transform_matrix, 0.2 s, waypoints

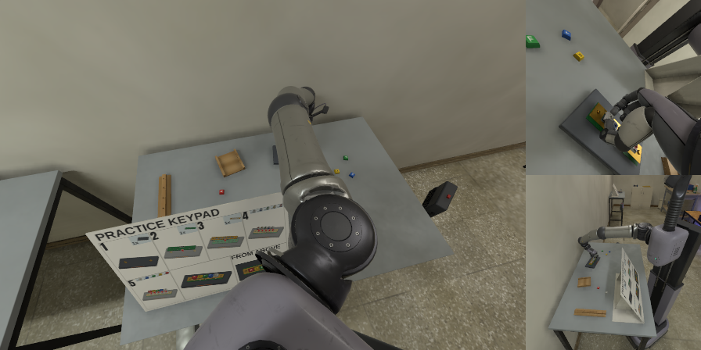R 289 -529 33, -1 -2 -100, -65 76 -1, 4, tips 14 26 90, 15 49 92, 6 37 56, -8 35 50. Base. Head -50 60. Camera 94 -54 676, 33 -38 -86, -76 -65 0
matrix: -0.760 -0.650 -0.008 0.289 -0.650 0.760 -0.022 -0.529 0.020 -0.011 -1.000 0.033; gripper: 0.004; thumb: 0.014 0.026 0.090; index: 0.015 0.049 0.092; middle: 0.006 0.037 0.056; ring: -0.008 0.035 0.050
base: 0.000 0.000 0.000
head: -0.865 1.039

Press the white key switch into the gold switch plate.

matrix: -0.775 -0.631 -0.013 0.289 -0.631 0.775 -0.029 -0.529 0.028 -0.015 -0.999 0.032; gripper: 0.000; thumb: 0.014 0.029 0.089; index: 0.016 0.047 0.091; middle: 0.006 0.037 0.058
base: 0.000 0.000 0.001
